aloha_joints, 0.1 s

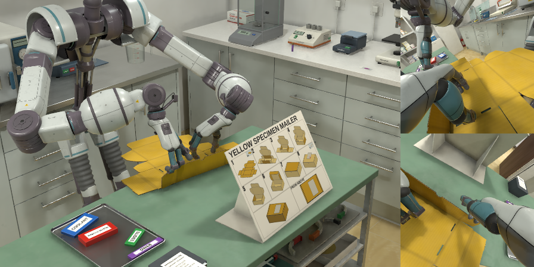R joints 68 42 -59 113 49 -100 67, 621 -147 968, -34 1 -94, 92 -19 -34, 0, tips 83 118 99, 33 101 130, 6 105 137. L joints 62 32 -50 90 93 -88 -56, 622 65 925, -17 -1 -99, 23 97 -5, 62, tips 21 -17 153, 30 -99 155, 6 -99 155. Torso joints 529. Base. Camera 1962 -1328 1905, -63 65 -42, 72 69 -2
[1.090, 0.554, -0.870, 1.563, 1.615, -1.539, -0.979, 0.52, 0.021, -0.017, 0.153, 0.030, -0.099, 0.155, 0.006, -0.099, 0.155, 1.189, 0.734, -1.029, 1.972, 0.854, -1.751, 1.176, 0.00, 0.083, 0.118, 0.099, 0.033, 0.101, 0.130, 0.006, 0.105, 0.137, 0.529, 0.000, 0.000, 0.000]

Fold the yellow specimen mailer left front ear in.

[1.139, 0.488, -0.895, 1.401, 1.685, -1.653, -0.960, 0.57, 0.021, -0.013, 0.153, 0.030, -0.103, 0.155, 0.006, -0.103, 0.155, 1.188, 0.734, -1.029, 1.972, 0.855, -1.750, 1.176, 0.00, 0.083, 0.118, 0.099, 0.033, 0.100, 0.130, 0.006, 0.105, 0.137, 0.529, 0.000, 0.000, 0.000]
